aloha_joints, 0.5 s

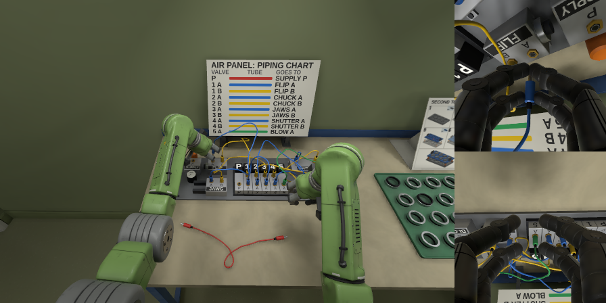R joints 5 -39 90 70 49 -130 -48, 488 -227 161, 31 1 -95, 0 100 1, 19, tips 18 -18 146, 18 18 146, -18 17 147, -18 -17 147. L joints -5 29 25 54 46 -97 -89, 724 65 109, 41 -32 -85, 58 81 -2, 0, tips 18 5 146, 18 -8 146, -18 -13 146, -18 12 146. Torso joints 775. Base. Head 0 46. Camera 115 0 743, 70 0 -72, 0 -100 0
[-0.095, 0.504, 0.435, 0.951, 0.805, -1.696, -1.552, 0.00, 0.018, 0.005, 0.146, 0.018, -0.008, 0.146, -0.018, -0.013, 0.146, -0.018, 0.012, 0.146, 0.095, -0.673, 1.576, 1.213, 0.853, -2.261, -0.840, 0.15, 0.018, -0.018, 0.146, 0.018, 0.018, 0.146, -0.018, 0.017, 0.147, -0.018, -0.017, 0.147, 0.775, 0.000, 0.000, 0.000, 0.000, 0.798]

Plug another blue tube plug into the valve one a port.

[-0.096, 0.502, 0.395, 0.937, 0.775, -1.621, -1.598, 0.00, 0.018, 0.000, 0.145, 0.018, -0.002, 0.144, -0.018, -0.007, 0.144, -0.018, 0.006, 0.144, 0.095, -0.674, 1.576, 1.213, 0.853, -2.261, -0.840, 0.15, 0.018, -0.017, 0.146, 0.018, 0.017, 0.146, -0.018, 0.017, 0.147, -0.018, -0.018, 0.147, 0.775, 0.000, 0.000, 0.000, 0.000, 0.799]
